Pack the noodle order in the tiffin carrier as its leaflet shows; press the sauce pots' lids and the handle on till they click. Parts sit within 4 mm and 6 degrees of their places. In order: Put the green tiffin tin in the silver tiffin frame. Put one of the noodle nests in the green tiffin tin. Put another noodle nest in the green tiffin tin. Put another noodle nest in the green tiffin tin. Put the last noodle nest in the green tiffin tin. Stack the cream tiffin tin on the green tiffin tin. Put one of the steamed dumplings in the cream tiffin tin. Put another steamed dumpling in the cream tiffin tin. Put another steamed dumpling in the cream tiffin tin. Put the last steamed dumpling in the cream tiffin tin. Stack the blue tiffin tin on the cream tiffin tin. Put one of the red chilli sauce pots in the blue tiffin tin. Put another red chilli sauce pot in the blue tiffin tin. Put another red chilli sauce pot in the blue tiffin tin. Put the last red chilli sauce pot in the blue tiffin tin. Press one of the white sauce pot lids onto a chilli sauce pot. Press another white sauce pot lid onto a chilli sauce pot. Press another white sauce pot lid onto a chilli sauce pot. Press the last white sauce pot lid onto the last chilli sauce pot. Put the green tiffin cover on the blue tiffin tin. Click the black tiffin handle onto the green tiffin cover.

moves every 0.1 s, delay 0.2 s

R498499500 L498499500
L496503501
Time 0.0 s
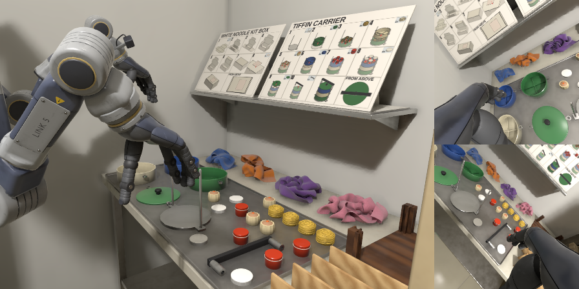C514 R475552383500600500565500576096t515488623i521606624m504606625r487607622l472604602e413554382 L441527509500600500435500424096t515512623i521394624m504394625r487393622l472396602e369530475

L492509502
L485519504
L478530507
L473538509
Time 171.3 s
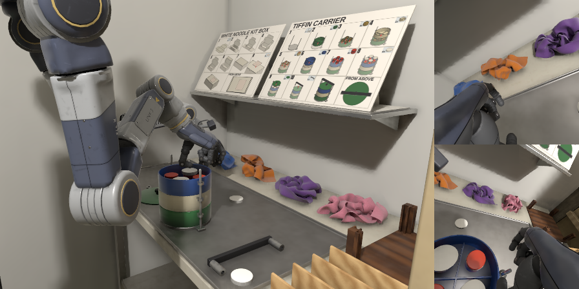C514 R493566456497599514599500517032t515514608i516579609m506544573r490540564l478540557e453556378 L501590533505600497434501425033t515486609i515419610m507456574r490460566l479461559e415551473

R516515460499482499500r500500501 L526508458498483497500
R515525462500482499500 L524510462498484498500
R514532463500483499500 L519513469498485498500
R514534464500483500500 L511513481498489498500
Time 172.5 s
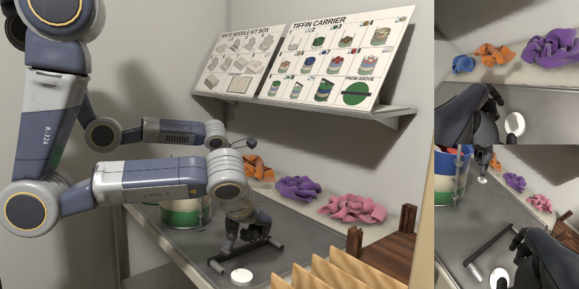C514 R514597406488599509558500581032t515514608i516579609m506543574r490540566l479539559e432555374 L519600505513599496471500404033t515486609i515419610m507456574r490460566l479461559e427546465

R499501498
R499500500499500500500
hold
R499499501
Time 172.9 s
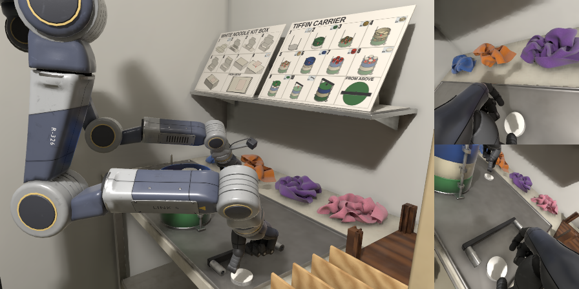C514 R516600402488599508552499585032t515514608i516579609m506543574r490540566l479539559e435555375 L519600505513599496471500404033t515486609i515419610m507456574r490460566l479461559e427546465

hold
hold
R498499501 L498499501
hold
L498500501
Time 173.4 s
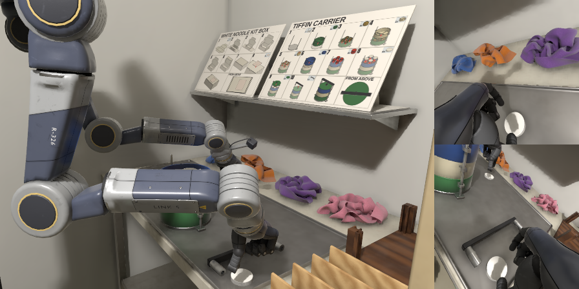C514 R516600402488599507552500585032t515514608i516579609m506543574r490540566l479539559e435555375 L519600505513599496471500404033t515486609i515419610m507456574r490460566l479461559e427546465

hold
hold
hold
L499505500
L499512500
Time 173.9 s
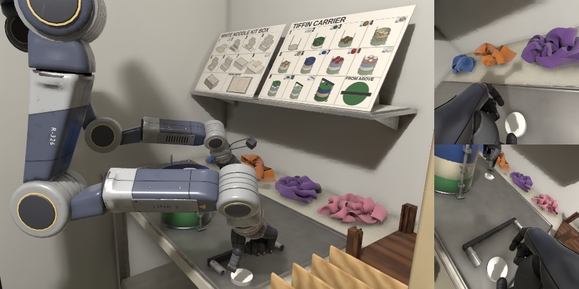C514 R516600402488599507552500585032t515514608i516579609m506543574r490540566l479539559e435555375 L519600505513599496471500404033t515486609i515419610m507456574r490460566l479461559e427546465

L499519500
L499522500
L499518500
L499512500
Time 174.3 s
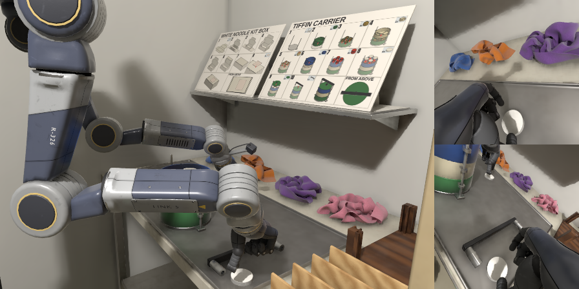C514 R515600402488599507552500585032t515514608i516579609m506543574r490540566l479539559e435555375 L519606505513599496471500404033t515486609i515419610m507456574r490460566l479461559e427546465

L499506500
L498502500
Lt500501501
hold
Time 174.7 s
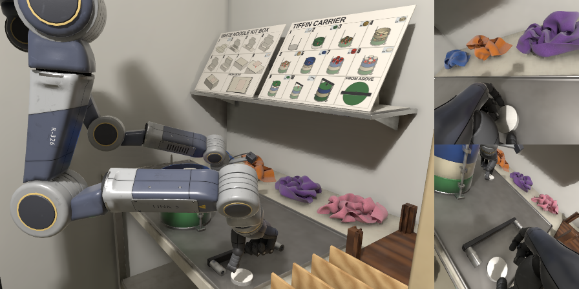C514 R515600402488599507552500585032t515514608i516579609m506543574r490540566l479539559e435555375 L519611505513599496471500404033t515486609i515419610m507456574r490460566l479461559e428545466

Lt501496498i501505498
Lt501495498
L498502500t501495498i501505498
L499501500t500498499i500501499
R498499500 L499502500t500498500i500503499m500500499
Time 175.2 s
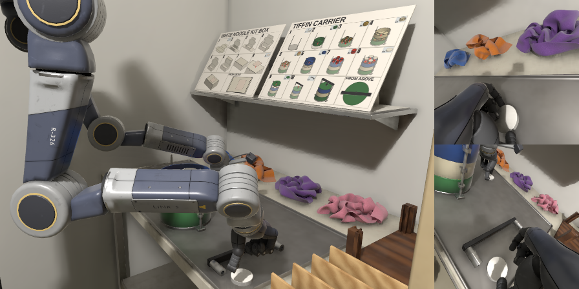C514 R516600402488599507552500585032t515514608i516579609m506543574r490540566l479539559e435555375 L519612505513599496471500404028t516483607i516423608m507456574r490460566l479461559e428545466

Lt500496500i500505499m500500497r500500497l500500497
Lt500497500
Li501505499m500500497r500500497l501500497
L498501500t501496499m500500497r500500497l501499498
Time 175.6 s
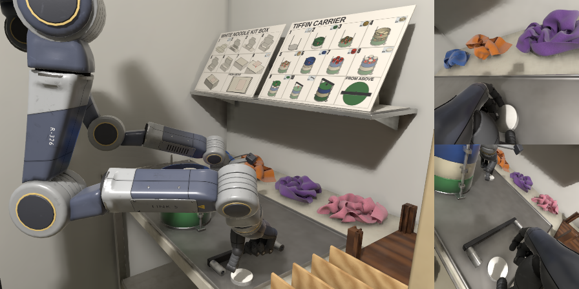C514 R515600402488599507552500585032t515514608i516579609m506543574r490540566l479539559e434555375 L519612505513599496471500404027t516482606i516424607m507456572r490460564l479461558e428545466

L497497500
L496489498m500500497r500500497l500500498
L494475493
L489464488500499500500t499497500m500500497r499499498l500500498
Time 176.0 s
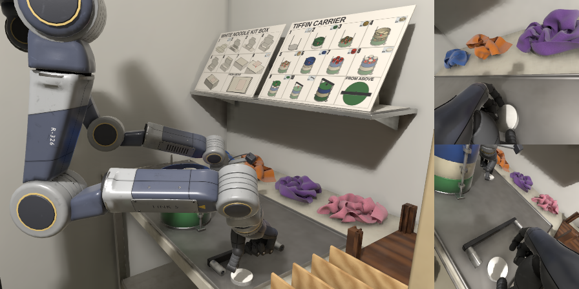C514 R515600402488599507552500585032t515514608i516579609m506543574r490540566l479539559e435555375 L519610505513599496471500404026t517481606i517424608m507456568r491460560l479460555e427546465

L486456484
L484452481
L483451481m500499499r500499499l500499499
L483452481500499500500
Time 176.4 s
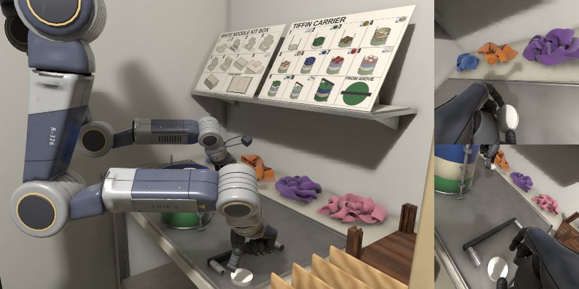C514 R515600402488599507552500585032t515514608i516579609m506543574r490540566l479539559e434555375 L514594499514599496472500404026t516482607i517425608m507456566r490459559l479460553e422549463

L483454480
L481459478500499501500
L477474474
L474491469
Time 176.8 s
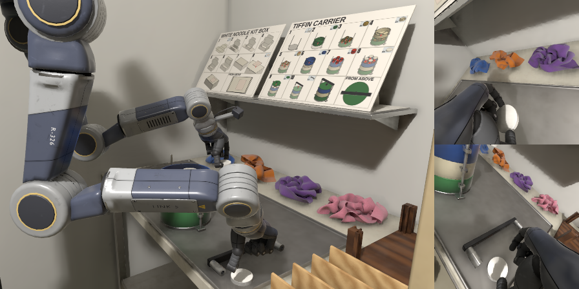C514 R515600402488599507552500585032t515514608i516579609m506543574r490540566l479539559e434555375 L507574490514599496473500404027t516482607i517425608m507455565r490458558l478459552e418550460

L471505466
L471512467500499501500
L477512475
L486508484
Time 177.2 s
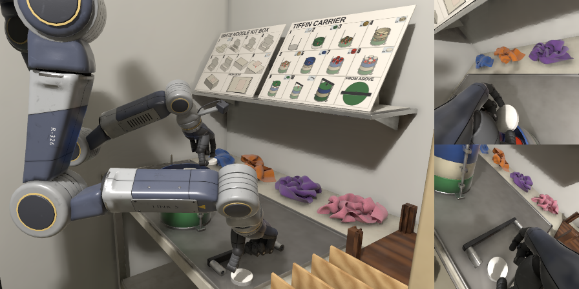C514 R515600402488599507552500585032t515514608i516579609m506543574r490540566l479539559e435555375 L494572475514599497475500403027t516482607i517425608m507455565r490458558l478459552e408554458

L493504493
L498500498
hold
hold
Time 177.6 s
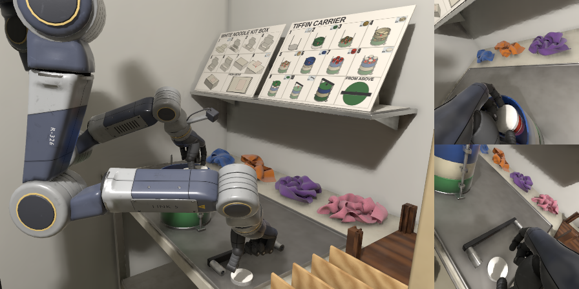C514 R515600402488599507552500585032t515514608i516579609m506543574r490540566l479539559e435555375 L490574471513599497475500403027t516482607i517425608m507455565r490458558l478459552e405554459

R499506500t500499501i500501502 L499503500499499500500
R499513500 L499506500
R499518501 L499510500499499500500
R499522501 L499512500499499500500
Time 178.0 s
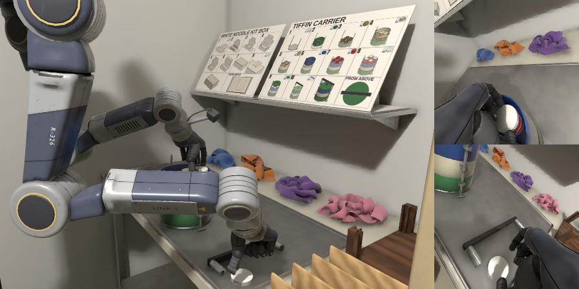C514 R515602402488599507552500585033t515514609i515580610m506543574r490540566l479539559e435555375 L490575470513599496476499403027t516482607i517425608m507455565r490458558l478459552e405554459

R499519500 L499509500
R499512500 L499506500
R499505500 L499504500
L499502500t501496498r500499499
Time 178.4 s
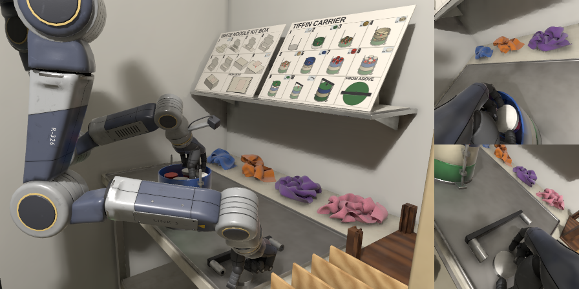C514 R515611402488599507552500585033t515513609i516580611m506543574r490540566l479539559e435555375 L490580470513599495477499403027t516482607i517425608m507455565r490458558l478459552e404555459

L499502500
hold
hold
hold
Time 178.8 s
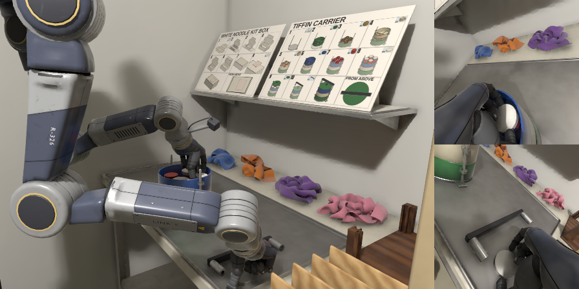C514 R516611402488599507552500585033t515513609i516580611m506543574r490540566l479539559e435555375 L490580470513599495476499403026t516481606i517424607m507455565r490458557l478459552e403555459

R499502500t501505498i501496497 L499500500t500499500i500503500
Rt501505497 L499499500t500501500i500501500
R499502500t501505498i501496498 Lt499502500i500499500
R499501500t500504499i500495499 Lt500503501i500497501
R498501500t500502500i500497499
Rt500504499i500496498m500500497r500500497l500500497 L499499500
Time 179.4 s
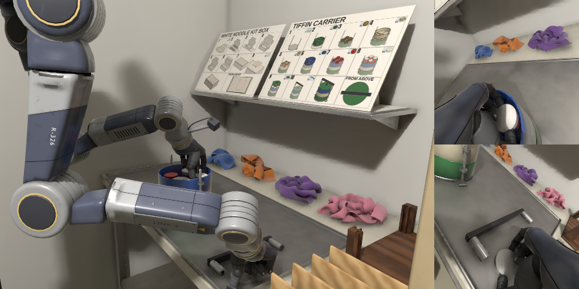C514 R516612402488599507552500585027t516518607i516577608m506543574r490540566l479539559e435555375 L490580470513599495476499403027t516482606i516424608m507455565r490458557l478459552e403555459

Rl501500497 L499495501500501500500t500502501i499498501
R499500500t500504499m500500497r500500497 L498491502500502500500
R498496501m500500497r500500497l501501498 L494487506500506500500
R496489504500499500500 L490484510501511500500m500501504r500501502l500501502
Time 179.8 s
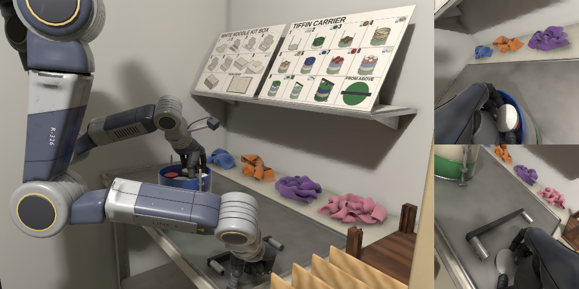C514 R515612402488599507552500585026t516519606i516576607m506544572r490540564l479539557e435555375 L490579471513599495476499403030t516484607i516421609m507455565r490458557l478459552e403555459

R492478511500498500500t500503500i501495500m500500497r500500497l500500498 L487485514501515500500m500500506r500503504l501503503
R487469519500497500500m500500497l500500498 L485487517501517500500t500501500m500501507r500501506l501502505
R483463526500495500500 L484488517501517500500m500500505r500500504
R481461529500494500500m500500497r500501498l500501498 L484489517502517500500r500499503l500500503
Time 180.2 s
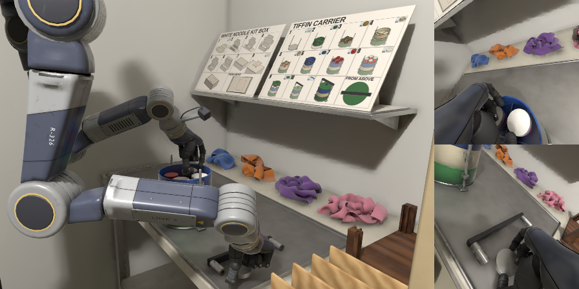C514 R514607405488599507551500586025t516519606i516576607m506544569r490540561l479540555e433555375 L487573475512599494461499408031t516485608i515420609m507456568r490459559l478460554e399556461

R481460530500494500500 L485489517502518500500m500500502r500500502
R480460530500494500500 L485488516501518501500r500500502l500500502
R480460530501494500500m500501500r499501499 L485488516501518500500
R480460530501495501500 L485489516502518500500r500500501
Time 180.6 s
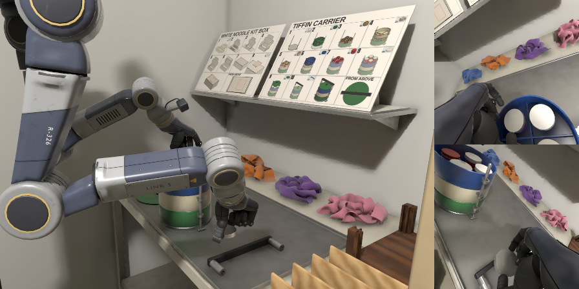C514 R505588419488599505543500590026t516518607i517576608m506544565r490541558l479541552e431554372 L479568483509599493435501424032t516485608i515420609m507456574r490459564l479461558e388556463

R480460531500495501500 L485490516502517500500
R480463531500494500500 L486493516502517500500
R479472533500494500500 L487501515502518501500
R477484536500494500500 L487508513501518501500
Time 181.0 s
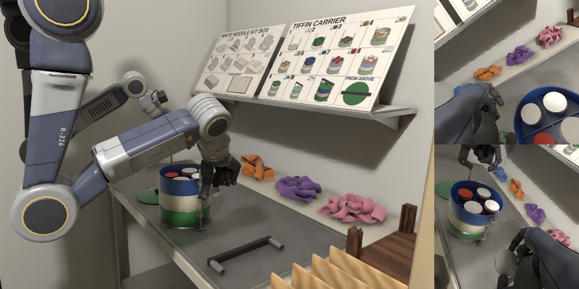C514 R497572431487599505536500593026t516518607i517576608m506545565r490542557l478541552e436555372 L474564490507599493419502442032t516485608i515420609m507456574r490459565l479461559e385556463

R474498539501494500500 L488514512501518500500
R472508541501494500500 L488517512502517500500
R472513543500494500500 L488518512502517500500
R472515543500495500500 L489518512502518500500
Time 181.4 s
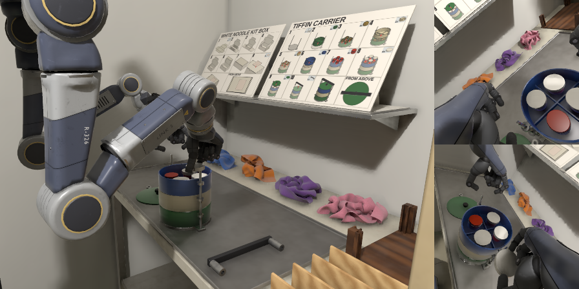C514 R487565447487599503527500596026t516518607i517576608m506545565r490542557l478541552e444556374 L468567496505600494406502466032t516485608i515420609m507456574r490459565l479461559e382556461

R473515541501495500500 L489518512502518500500
R476513538501495500500 L489518511501518501500
R482509528501496500500 L489518511501518501500
R488506517 L489518511502517500500
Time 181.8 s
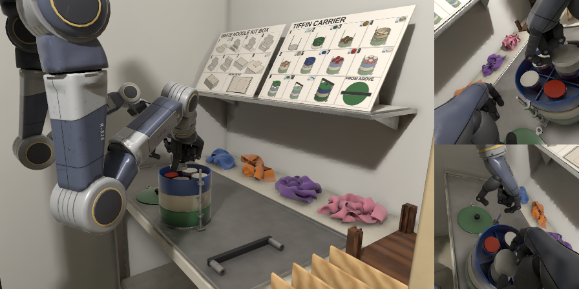C514 R475571466487599502519501598026t516518607i517576608m506545565r490542557l478541552e450556377 L463575502503600495400503493032t516485608i515420609m507456574r490459565l479461559e382556460

R494503507 L489518511502517500500
L488518511502518500500
L489518511502518500500
L490518511502518501500
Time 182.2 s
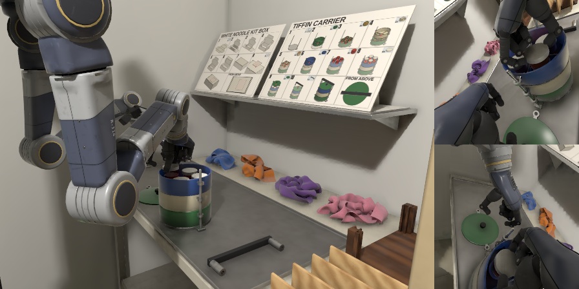C514 R469574475487599501515501599026t516518607i517576608m506545565r490542557l478541552e454556381 L459583507501600497402502520032t516485608i515420609m507456574r490459565l479461559e388556461

L490517510502517501500
L490515510501515500500e520498507
L492511507501511500500
L496506503501507500500
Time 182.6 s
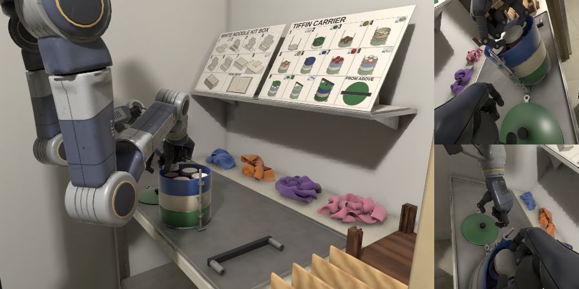C514 R469574475486599502515500599026t516518607i517576608m506545565r490542557l478541552e454556381 L454592512500600499411501546032t516485608i515420609m507456574r490459565l479461559e396556464

L498502501
L499500499500501501500
hold
hold
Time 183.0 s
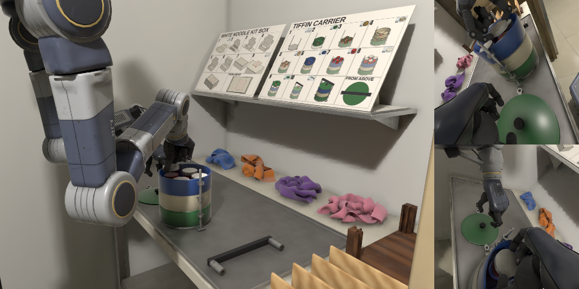C514 R469574475486599502515500599026t516518607i517576608m506545565r490542557l478541552e453556381 L452595515500600500417501556032t516485608i515420609m507456574r490459565l479461559e400555466

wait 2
R500500499
R500500498
hold
R500499499
hold
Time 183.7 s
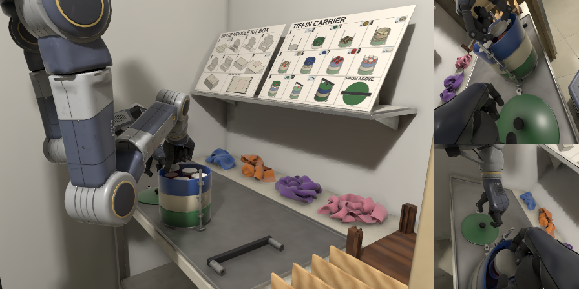C514 R469574475486599502515500599026t516518607i517576608m506545565r490542557l478541552e453556380 L452595515500600499417500556032t516485608i515420609m507456574r490459565l479461559e400555466

hold
R500503499501500501500
R500507499
R500510500501501500500
R500512500501502500500
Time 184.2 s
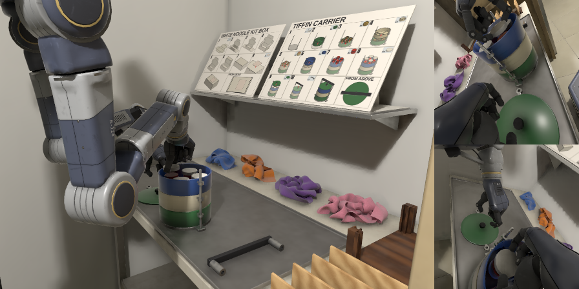C514 R470575475486599502515500599026t516518607i517576608m506545565r490542557l478541552e453556380 L452595515500600499417500556032t516485608i515420609m507456574r490459565l479461559e400555466

R500511499
R500507499
R499504499t502504499i500496498r500501500 L500500499
R499503499
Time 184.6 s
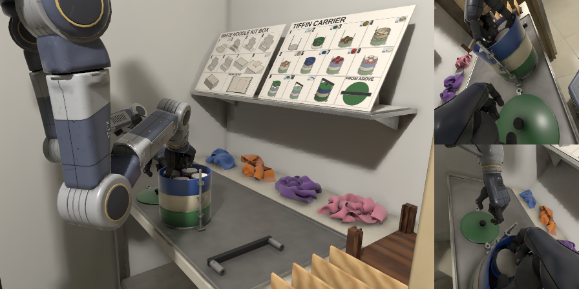C514 R470580475485599504517499599026t516518607i517576608m506545565r490542557l478541552e451556378 L452595515500600499417500556032t516485608i515420609m507456574r490459565l479461559e400555466

hold
hold
R499499499
R499498499
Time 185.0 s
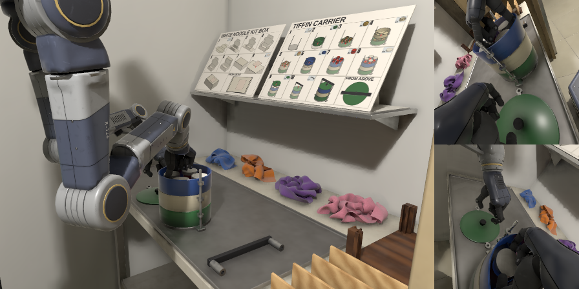C514 R470581475486599504517499599026t518519606i516576607m506545565r490542557l478541552e451556378 L452595514500600499417500556032t516485608i515420609m507456574r490459565l479461559e400555466

R498498499
R497499499 L499499499
R498500499t499504500
R499501499
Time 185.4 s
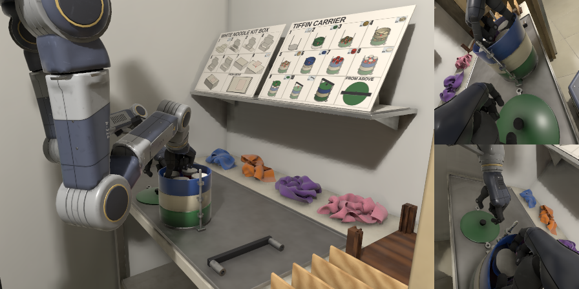C514 R470580475486599504517499599026t518519606i516576607m506545565r490542557l478541552e451556378 L452595515500600499417500556032t516485608i515420609m507456574r490459565l479461559e400555466

hold
hold
Rt500503500i501497500
R500499499t500501500i500499500
Rt500499500i500501500
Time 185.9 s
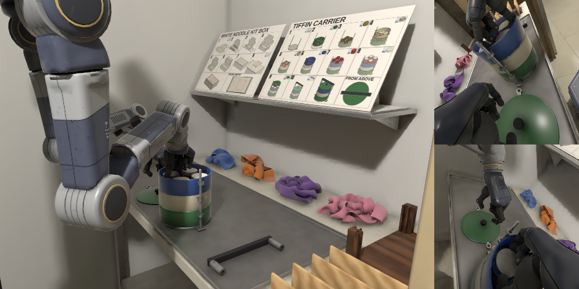C514 R469581475486599504517499599026t517519607i516576607m506545565r490542557l478541552e451556378 L452595514500600499417500556032t516485608i515420609m507456574r490459565l479461559e400555466

Rt499498500i500502500
Rt499497501i499502502
hold
R501494499500499500500i499501501
R505488499500498500500
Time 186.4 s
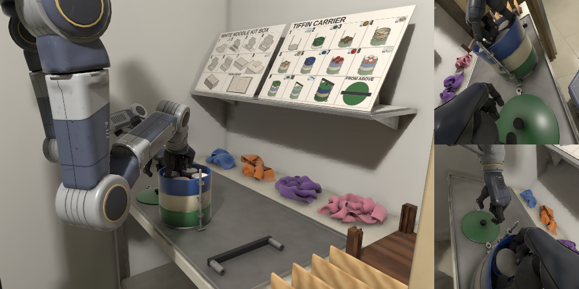C514 R469580475486599504517499599030t516516607i516578608m506545565r490542557l478541552e451556378 L452595514500600499417500556032t516485608i515420609m507456574r490459565l479461559e400555466

R516480499501496499500t500499501m500500502r500499502l500499501
R526474499501493499500m500499505r500498503l500499504
R535472498500490498500m500499507r500497504
R540474497500488498500r500498503l500500502e535492520
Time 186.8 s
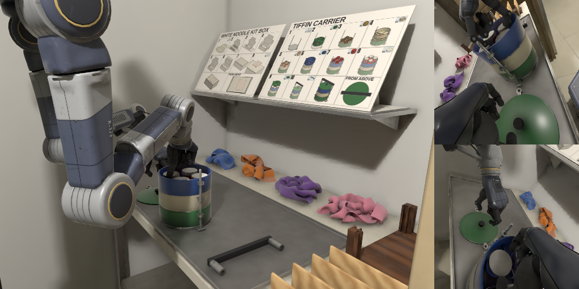C514 R473575475486599504514498599031t516515608i516579609m506545565r490542558l478541552e454556380 L452595514500600499417500556032t516485608i515420609m507456574r490459565l479461559e400555466

R538482492500488498500m500500504r500500502l500500502
R534492484500488497500r500500502
R526506473500488497500r500500502
R520519465500488498500m500500501r500500502l501500502
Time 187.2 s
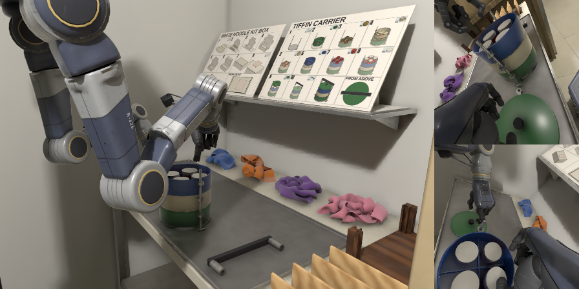C514 R492565472489599501494498600031t516515609i516579609m506543573r490539562l478540557e468552388 L452595515500600499417500556032t516485608i515420609m507456574r490459565l479461559e400555466

R517525461501488498500
R517527460501488497500r500501502
R517527459500488497500l500499501
R517528460499488497500
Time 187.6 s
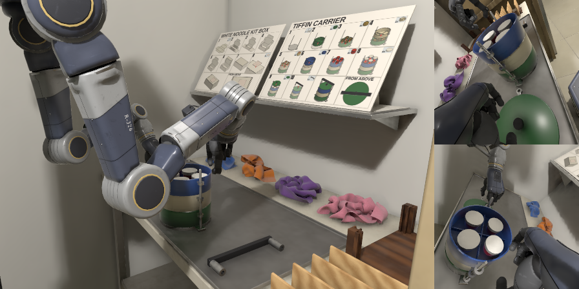C514 R500572459492600501478497598031t516515609i516579609m506543574r490539565l479540559e466554384 L452595514500600499417500556032t516485608i515420609m507456574r490459565l479461559e400555466

R517528460500488497500
R516527460500488497500
R515525461500488497500
R515523465500489498500
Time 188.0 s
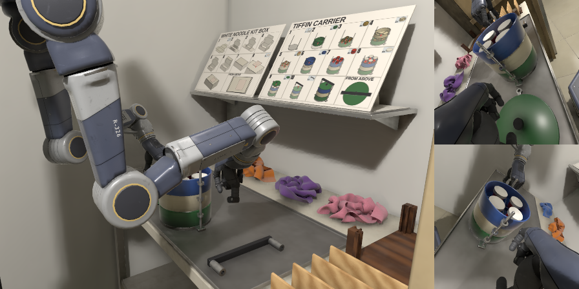C514 R509586439497600501458498591031t516515609i516579609m506543574r490540566l478539560e462555379 L452595514500600499417500556032t516485608i515420609m507456574r490459565l479461559e400555466

R511517475499492498500
R506510484499495499500
R502504493500498499500
R500501498
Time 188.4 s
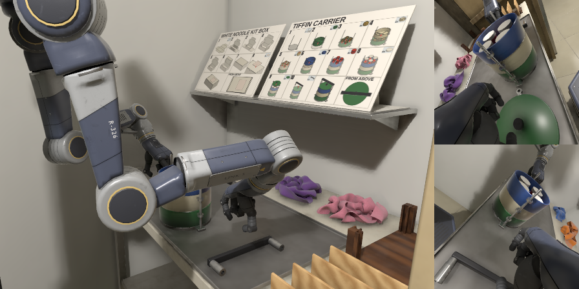C514 R515595427499600500447499585031t516515609i516579609m506543574r490540566l478539560e464554378 L452595514500600500417500556032t516485608i515420609m507456574r490459565l479461559e400555466

hold
hold
R500496500501500501500t499497504i499504507
R499492500504500503500t499493511i499512516
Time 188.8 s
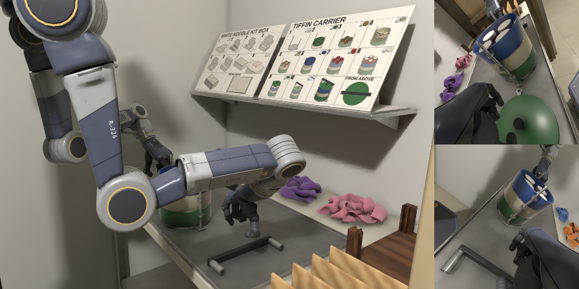C514 R516596425500600500445500584031t516515609i516579609m506543574r490540566l478539560e464554377 L452595514500600500417500556032t516485608i515420609m507456574r490459565l479461559e400555466

R498488504508500505500t499486514i500514514
R496487509511499507500t500490510
R493489515513499509500t502494505
R490493519513499510500t502498502
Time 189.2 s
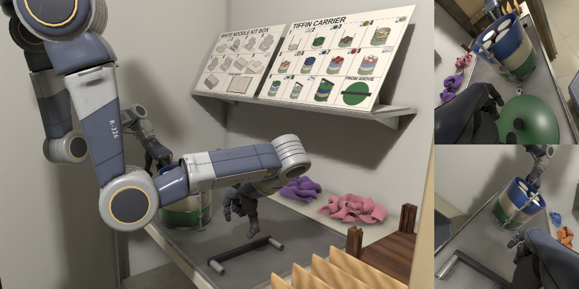C514 R515591428493599511445487582052t515502623i515594625m506543574r490540566l478539560e466554378 L452595514500600500417500556032t516485608i515420609m507456574r490459565l479461559e400555466

R490494522514500509500t501498500
R490495523514500509500t498499500
R489495523514499510500
R489495523514499509500
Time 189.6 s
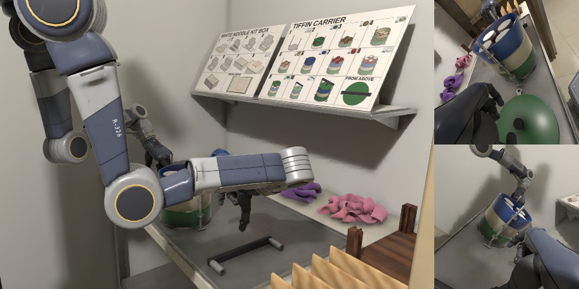C514 R511589437480594529448465578054t517500624i515595625m506543574r490540566l478539560e467554379 L452595514500600500417500556032t516485608i515420609m507456574r490459565l479461559e400555466

R490496521513500509500
R491496519512500508500
R493497514509500505500
R496498509506500503500
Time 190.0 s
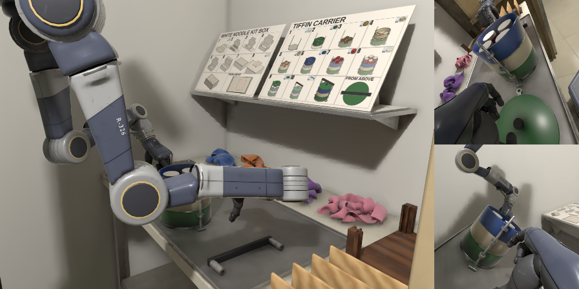C514 R506586447467582547454443568054t515499625i515594625m506543574r490540566l478539560e468553381 L452595514500600500417500556032t516485608i515420609m507456574r490459565l479461559e400555466

R498499504503500502500
hold
hold
R496499500
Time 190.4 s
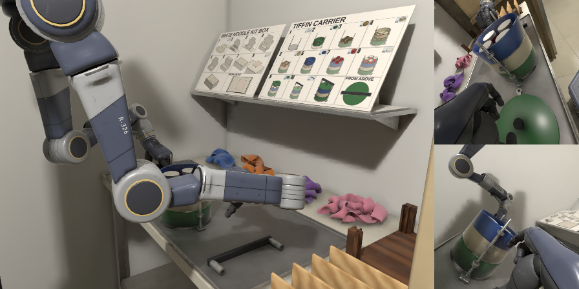C514 R505586451463577553456436563054t515499625i515594625m506543574r490540566l478539560e469553382 L452595514500600500417500556032t516485608i515420609m507456574r490459565l479461559e400555466

R494499502
R495500503
R496500502
R497499501
